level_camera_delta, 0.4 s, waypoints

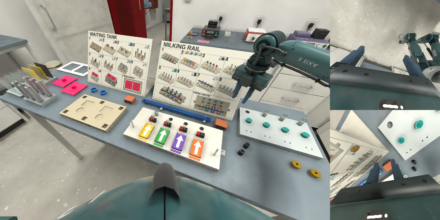R 309 341 408, 0 100 0, 62 0 -78, 32. L -472 267 106, 0 100 0, 98 0 -19, 110. Base. Head 0 45. Camera 473, 0 71 70, 100 0 0

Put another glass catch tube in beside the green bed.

R601497501500500500500
